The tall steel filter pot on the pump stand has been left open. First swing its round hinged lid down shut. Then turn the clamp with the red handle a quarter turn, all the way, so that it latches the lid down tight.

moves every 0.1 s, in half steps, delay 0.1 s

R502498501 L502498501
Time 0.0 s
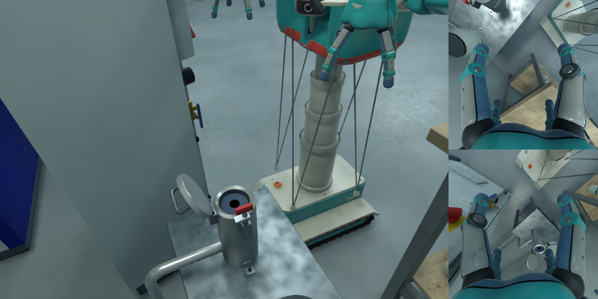C540 R506565475501600500535500406126t500427623i572500623m500572623r428500623e482533540 L557567382500600500465500594126t500573623i573500623m500427623r427500623e622542369

Le497508498
Le491518495
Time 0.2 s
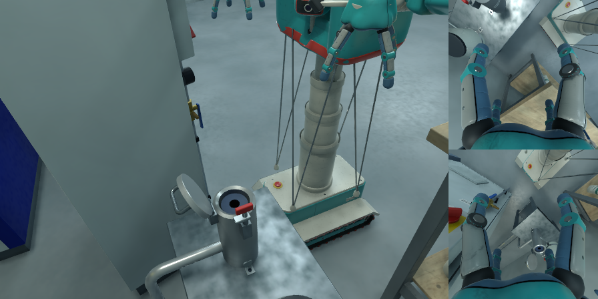C540 R506565475501600500535500406126t500427623i572500623m500572623r428500623e482533540 L557567382500600500465500594126t500573623i573500623m500427623r427500623e622542369

Le490522494
L496498500t500495500i495500500m500505500r505500500
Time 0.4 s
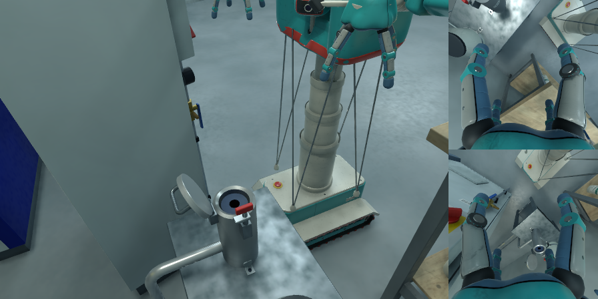C540 R506565475501600500535500406126t500427623i572500623m500572623r428500623e482533540 L557567382500600500465500594126t500573623i573500623m500427623r427500623e621544368

L477506496501494503500t500488500i488500500m500512500r512500500e501466505
L458514492500490504500t500488500i488500500m500512500r512500500e500434512
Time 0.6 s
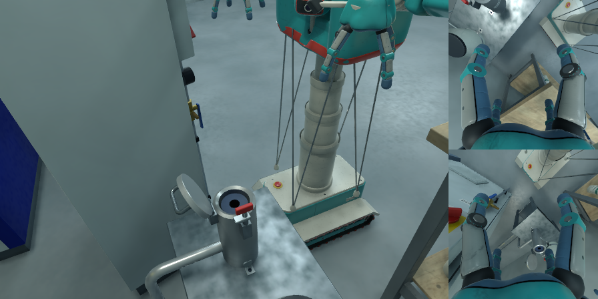C540 R506565475501600500535500406126t500427623i572500623m500572623r428500623e482533540 L556568382500600500465500594126t500570623i570500624m500430623r430500623e620545368

L455516490500488504500t500490500i489500500m500511500r511500500e495432513
L459514487499488506500t500494500i489500500m500511500r511500500e479478499
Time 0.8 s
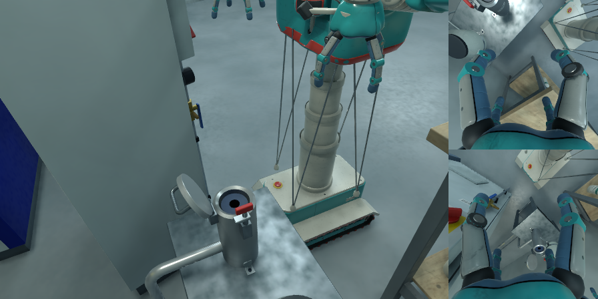C540 R506565475501600500535500406126t500427623i572500623m500572623r428500623e482533540 L551570381499600500461500592109t500561623i561500623m500439623r439500623e620538369

L459514487500490507500t500495500i489500500m500511500r511500500e466522487
L457516491501490505500t500495500i489500500m500511500r511500500
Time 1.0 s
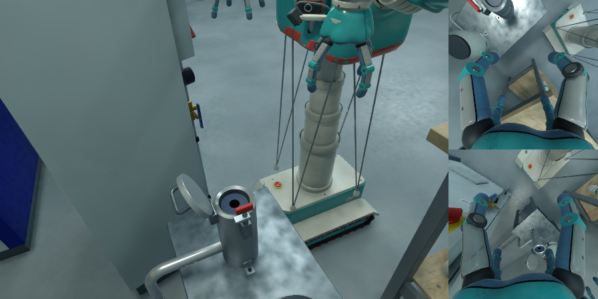C540 R506565475501600500535500406126t500427623i572500623m500572623r428500623e482533540 L546572379497600500456499590099t500557624i555500624m500445624r445500624e618535369

L443520487500486507500t500494500i489500500m500511500r511500500
L421530484499480509500t500493500i490500500m500510500r510500500
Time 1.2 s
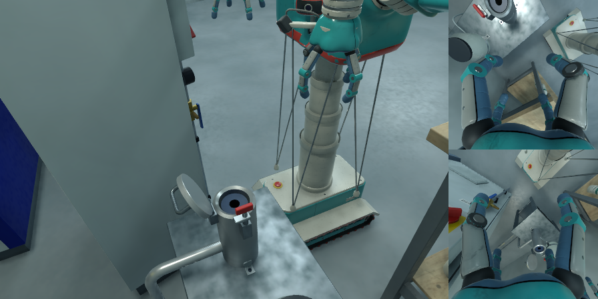C540 R506565475501600500535500406126t500427623i572500623m500572623r428500623e482533540 L541574378495600500453497588089t500554624i549500623m500451623r451500623e614540367

L412536480498478511500t500492500i495500500m500505500r505500500
L408538478498478511500t500491500i496500500m500504500r504500500
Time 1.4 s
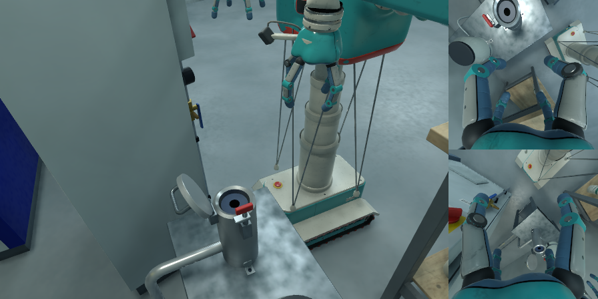C540 R506565475501600500535500406126t500427623i572500623m500572623r428500623e482533540 L531578376491600500446495584079t500550624i543500624m500457624r457500624e605547365

L410536479498476511500t500492500
L410538479500476512500t500496499i488500498m500512498r512500498
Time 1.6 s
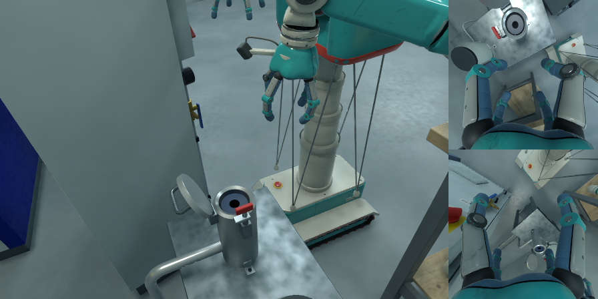C540 R505565475501600500535500406126t500427623i572500623m500572623r428500623e482533540 L520583373488599499439494579072t500544624i541500624m500459624r459500624e597552365

L409540477500476512500t500500499i499500500m500501500r501500500
L411540478498476511500t500499500i501500500m500499500r499500500
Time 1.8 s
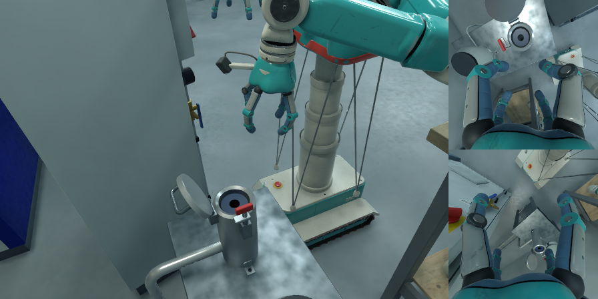C540 R506565475501600500535500406126t500427623i572500623m500572623r428500623e482533540 L510587371484599498432491573064t500541623i536500623m500464623r464500623e589557366

L411538478498478511500
L413540479500478512500
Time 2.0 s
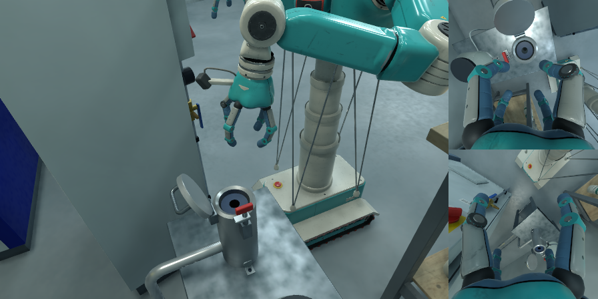C540 R505565475501600500535500406126t500427623i572500623m500572623r428500623e482533540 L500592369481598496426488566066t500541623i538500623m500462623r462500623e581560368

L413542479500476512500t500499500
L414542477498476511500
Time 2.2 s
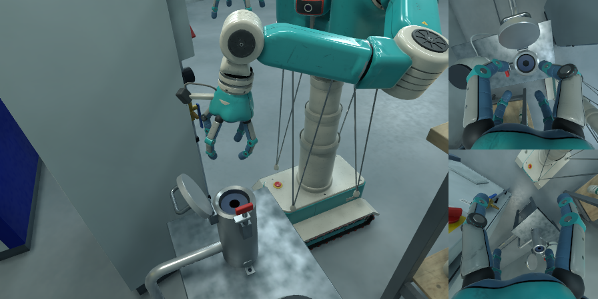C540 R506565475501600500535500406126t500427623i572500623m500572623r428500623e482533540 L490597366478597495421485560066t500540623i539500623m500461623r461500623e574563370

L420538478498478511500
R502496501 L430536482498482511500
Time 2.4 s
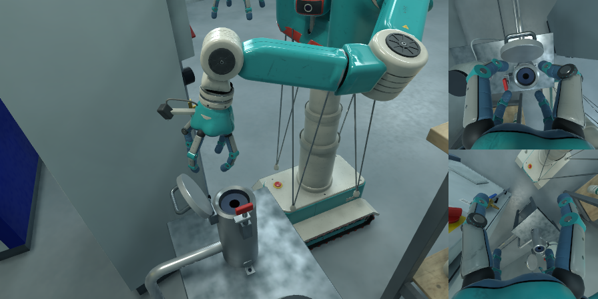C540 R505565475501600500535500406126t500427623i572500623m500572623r428500623e482533540 L482601364476597493417483554066t500540623i539500623m500461623r461500623e566565374

L448528486499486509500
L464520490499488506500
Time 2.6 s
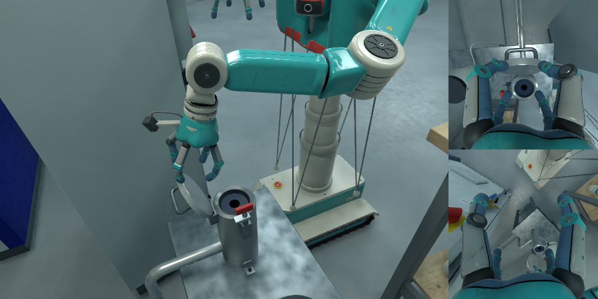C540 R505565475501600500535500406126t500427623i572500623m500572623r428500623e482533540 L472606362473596491414480547066t500540623i539500623m500461623r461500623e559566378

L480510495
L495502497
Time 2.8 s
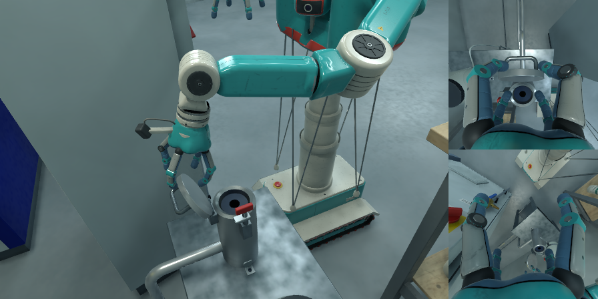C540 R505565475501600500535500406126t500427623i572500623m500572623r428500623e482533540 L469608361472595490412479544066t500540623i539500623m500461623r461500623e555567381

hold
hold
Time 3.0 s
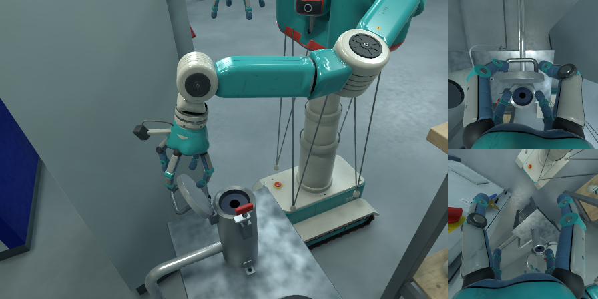C540 R505565475501600500535500406126t500427623i572500623m500572623r428500623e482533540 L468608361472595489412479543066t500540623i539500623m500461623r461500623e554567381

hold
hold
